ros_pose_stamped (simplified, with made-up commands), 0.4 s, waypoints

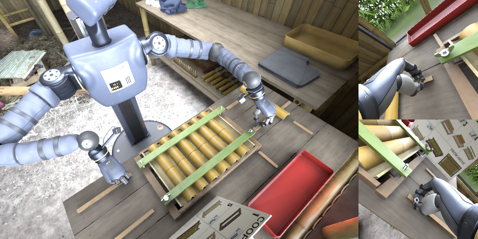R 442 -180 804, 0 0 -100, 98 22 0, 9, tips 15 33 124, 24 58 126, 6 57 125, -10 43 56, -22 42 51. L 573 469 819, -1 0 -100, -97 -23 1, 9, tips 15 -33 124, 24 -57 125, 6 -57 125, -10 -43 56, -22 -42 51. Base. Camera 840 -104 1552, -55 29 -79, 54 84 -7
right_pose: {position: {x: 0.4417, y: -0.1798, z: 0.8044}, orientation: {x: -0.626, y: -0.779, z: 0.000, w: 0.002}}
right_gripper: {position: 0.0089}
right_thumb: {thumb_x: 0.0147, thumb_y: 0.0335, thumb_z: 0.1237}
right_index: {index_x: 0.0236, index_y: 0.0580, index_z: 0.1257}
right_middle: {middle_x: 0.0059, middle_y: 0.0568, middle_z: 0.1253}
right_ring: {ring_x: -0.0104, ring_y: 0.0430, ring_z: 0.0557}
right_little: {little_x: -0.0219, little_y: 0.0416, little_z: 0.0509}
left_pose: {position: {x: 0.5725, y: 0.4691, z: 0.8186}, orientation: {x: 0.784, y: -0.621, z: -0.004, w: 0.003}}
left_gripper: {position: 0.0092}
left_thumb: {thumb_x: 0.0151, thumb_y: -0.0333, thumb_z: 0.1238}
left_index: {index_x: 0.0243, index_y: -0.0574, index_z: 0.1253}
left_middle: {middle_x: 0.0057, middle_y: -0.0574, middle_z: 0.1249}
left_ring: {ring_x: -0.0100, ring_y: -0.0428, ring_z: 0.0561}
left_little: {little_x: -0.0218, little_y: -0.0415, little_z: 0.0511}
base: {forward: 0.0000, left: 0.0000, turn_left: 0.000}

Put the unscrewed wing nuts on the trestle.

right_pose: {position: {x: 0.4418, y: -0.1798, z: 0.8044}, orientation: {x: -0.626, y: -0.780, z: 0.000, w: 0.001}}
right_gripper: {position: 0.0000}
right_thumb: {thumb_x: 0.0148, thumb_y: 0.0427, thumb_z: 0.1209}
right_index: {index_x: 0.0227, index_y: 0.0519, index_z: 0.1237}
right_middle: {middle_x: 0.0058, middle_y: 0.0528, middle_z: 0.1231}
right_ring: {ring_x: -0.0106, ring_y: 0.0433, ring_z: 0.0555}
right_little: {little_x: -0.0215, little_y: 0.0415, little_z: 0.0509}
left_pose: {position: {x: 0.5737, y: 0.4692, z: 0.8041}, orientation: {x: 0.778, y: -0.628, z: 0.001, w: -0.001}}
left_gripper: {position: 0.0000}
left_thumb: {thumb_x: 0.0161, thumb_y: -0.0393, thumb_z: 0.1218}
left_index: {index_x: 0.0233, index_y: -0.0534, index_z: 0.1243}
left_middle: {middle_x: 0.0057, middle_y: -0.0544, middle_z: 0.1239}
left_ring: {ring_x: -0.0101, ring_y: -0.0431, ring_z: 0.0559}
left_little: {little_x: -0.0214, little_y: -0.0413, little_z: 0.0515}
base: {forward: 0.0001, left: 0.0000, turn_left: 0.000}
